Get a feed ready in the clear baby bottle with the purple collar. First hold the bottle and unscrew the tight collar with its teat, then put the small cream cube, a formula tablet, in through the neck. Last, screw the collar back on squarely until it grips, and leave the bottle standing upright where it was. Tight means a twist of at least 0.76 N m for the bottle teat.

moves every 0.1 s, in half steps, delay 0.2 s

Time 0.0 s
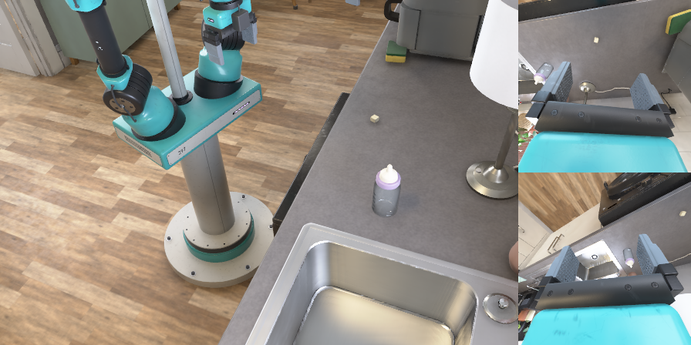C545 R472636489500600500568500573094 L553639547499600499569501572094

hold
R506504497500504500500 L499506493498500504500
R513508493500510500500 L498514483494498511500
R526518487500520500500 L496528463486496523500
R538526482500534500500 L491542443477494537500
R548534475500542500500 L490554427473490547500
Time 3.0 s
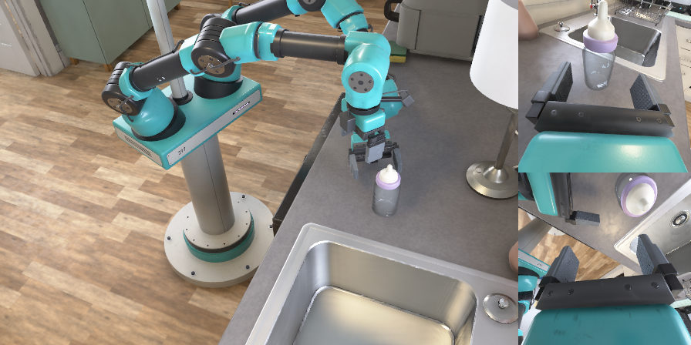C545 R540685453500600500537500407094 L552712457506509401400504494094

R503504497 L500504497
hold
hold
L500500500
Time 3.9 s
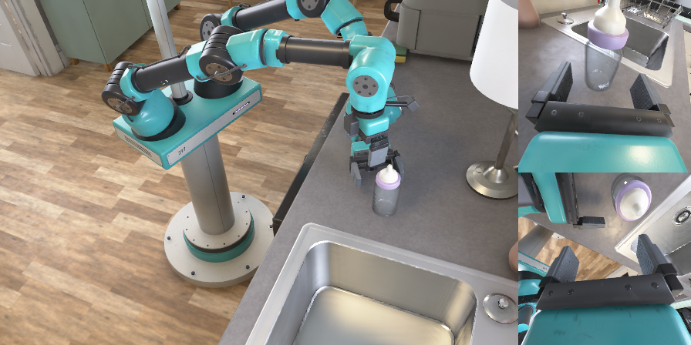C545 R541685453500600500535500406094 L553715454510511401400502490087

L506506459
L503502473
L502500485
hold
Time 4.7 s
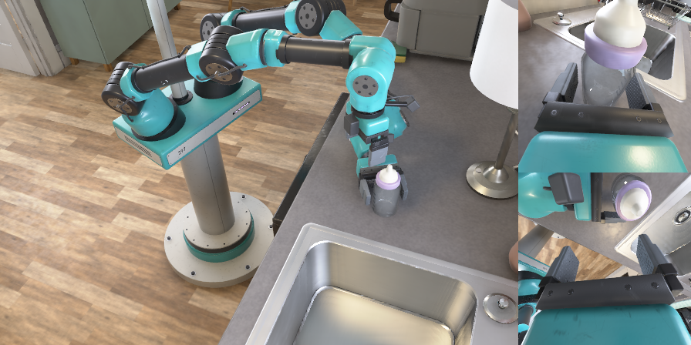C545 R541685453500600500535500406094 L554717443510511401400502490078

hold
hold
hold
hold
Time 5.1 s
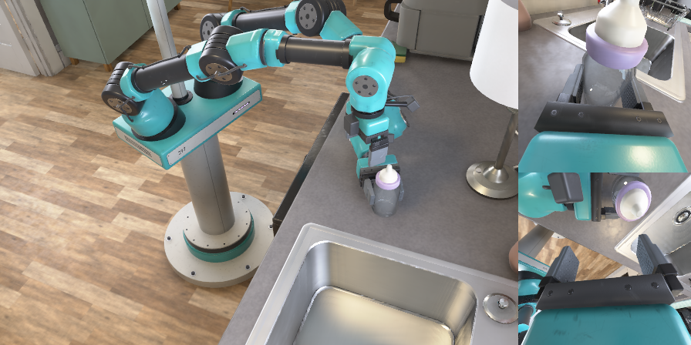C545 R541685453500600500535500406094 L554717443510510401400501490058

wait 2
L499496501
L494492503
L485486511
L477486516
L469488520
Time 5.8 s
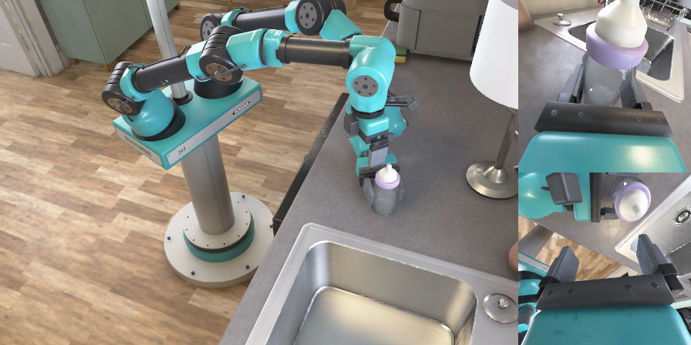C545 R541685453500600500535500406094 L554716443510510401400501490058

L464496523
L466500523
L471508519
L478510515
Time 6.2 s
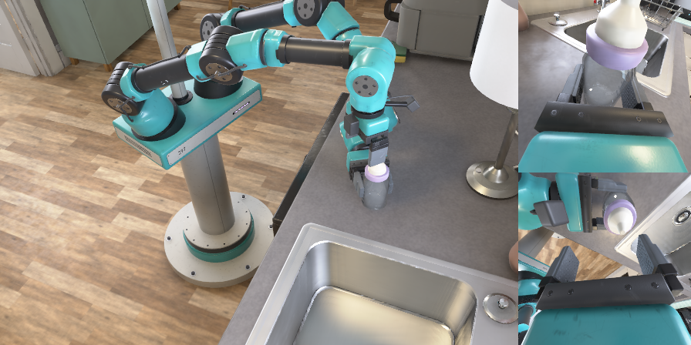C545 R541685453500600500535500406094 L547714448510510401400501490059

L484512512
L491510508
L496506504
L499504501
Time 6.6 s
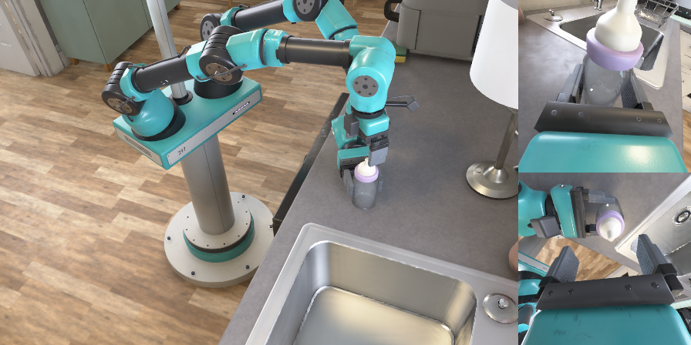C545 R541685453500600500535500406094 L542716451510510401400501490059

hold
hold
R500508497500500500491
R503520494500500500477
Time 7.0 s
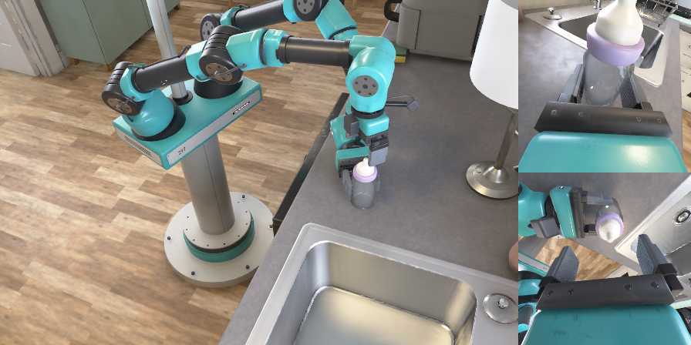C545 R541685453500600500535500406094 L542717451510510401400501490057

R506534495500498500500
R506546497
R503550497
R500546497500498500500
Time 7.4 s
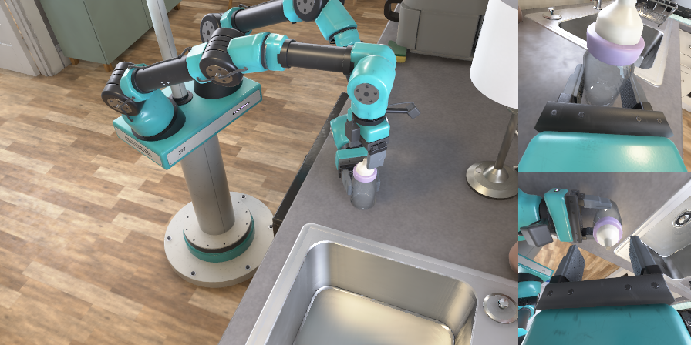C545 R542692452500600500536501407071 L542717451510510401400501490057

R500540497
R499532499
R500524500
R500514500499498499500
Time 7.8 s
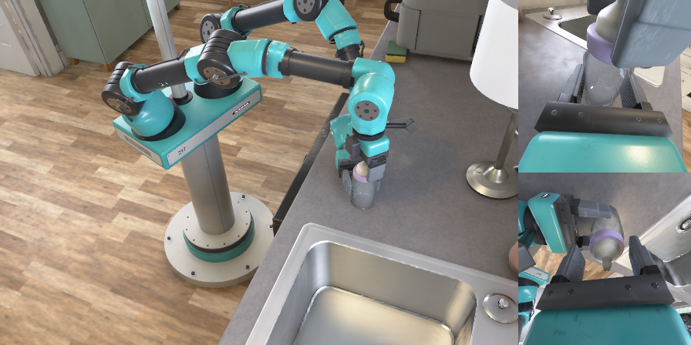C545 R542701451500600500537501407071 L542717451510510401400501490057

hold
R499500501500500500500
hold
R500500500500500500473
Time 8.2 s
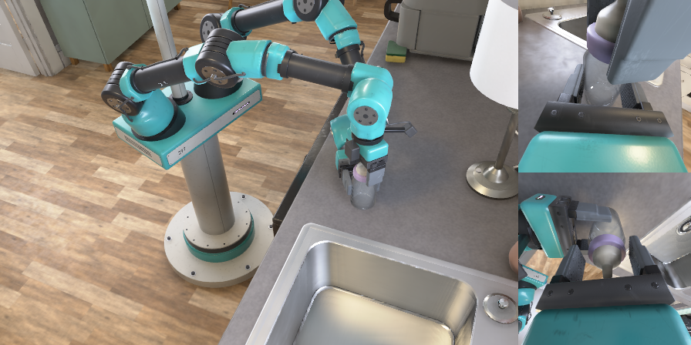C545 R542703451500600500537500407071 L542717451510510401400501490057

hold
hold
hold
hold
